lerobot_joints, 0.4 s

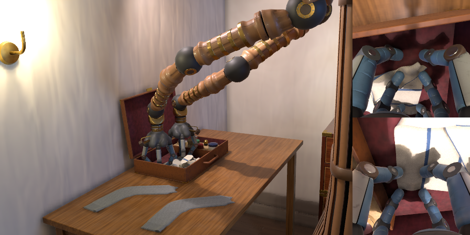R joints -47 62 107 68 113 65 122, 715 -132 805, 0 0 -100, 88 47 0, 51, tips 0 -35 179, 36 0 179, 0 36 179, -35 0 179. L joints 4 72 -126 47 -79 51 73, 768 35 805, 0 -1 -100, 88 47 0, 49, tips 0 34 179, 34 0 179, 0 -34 179, -35 0 179. Torso joints 523. Base. Camera -35 1590 1484, 40 -88 -25, -92 -40 -5
{"right_j1.pos": -47.5, "right_j2.pos": 61.5, "right_j3.pos": 107.0, "right_j4.pos": 68.0, "right_j5.pos": 112.6, "right_j6.pos": 65.2, "right_j7.pos": 122.0, "right_grip.pos": 26, "right_thumb_x.pos": 0.0, "right_thumb_y.pos": -34.9, "right_thumb_z.pos": 178.9, "right_index_x.pos": 35.5, "right_index_y.pos": -0.2, "right_index_z.pos": 178.7, "right_middle_x.pos": 0.0, "right_middle_y.pos": 35.8, "right_middle_z.pos": 179.0, "right_ring_x.pos": -35.5, "right_ring_y.pos": -0.1, "right_ring_z.pos": 178.6, "left_j1.pos": 4.3, "left_j2.pos": 72.0, "left_j3.pos": -125.8, "left_j4.pos": 46.9, "left_j5.pos": -78.6, "left_j6.pos": 51.4, "left_j7.pos": 72.6, "left_grip.pos": 25, "left_thumb_x.pos": 0.0, "left_thumb_y.pos": 34.0, "left_thumb_z.pos": 178.7, "left_index_x.pos": 34.2, "left_index_y.pos": -0.1, "left_index_z.pos": 179.0, "left_middle_x.pos": -0.2, "left_middle_y.pos": -34.5, "left_middle_z.pos": 178.5, "left_ring_x.pos": -35.2, "left_ring_y.pos": 0.1, "left_ring_z.pos": 178.8, "t1.pos": 522.7, "forward.pos": 0.0, "left.pos": 0.0, "turn_left.pos": 0.0}

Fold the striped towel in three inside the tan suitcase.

{"right_j1.pos": -48.3, "right_j2.pos": 61.6, "right_j3.pos": 107.8, "right_j4.pos": 68.9, "right_j5.pos": 113.3, "right_j6.pos": 64.8, "right_j7.pos": 122.2, "right_grip.pos": 19, "right_thumb_x.pos": 0.0, "right_thumb_y.pos": -26.8, "right_thumb_z.pos": 178.8, "right_index_x.pos": 27.6, "right_index_y.pos": -0.2, "right_index_z.pos": 178.8, "right_middle_x.pos": 0.4, "right_middle_y.pos": 31.0, "right_middle_z.pos": 179.1, "right_ring_x.pos": -29.4, "right_ring_y.pos": -0.1, "right_ring_z.pos": 178.6, "left_j1.pos": 4.6, "left_j2.pos": 71.9, "left_j3.pos": -125.7, "left_j4.pos": 47.5, "left_j5.pos": -78.7, "left_j6.pos": 51.1, "left_j7.pos": 71.9, "left_grip.pos": 19, "left_thumb_x.pos": 0.0, "left_thumb_y.pos": 26.7, "left_thumb_z.pos": 178.7, "left_index_x.pos": 26.5, "left_index_y.pos": -0.1, "left_index_z.pos": 179.0, "left_middle_x.pos": 0.0, "left_middle_y.pos": -28.5, "left_middle_z.pos": 178.5, "left_ring_x.pos": -27.6, "left_ring_y.pos": -0.3, "left_ring_z.pos": 179.0, "t1.pos": 522.2, "forward.pos": -0.1, "left.pos": -0.1, "turn_left.pos": 0.0}
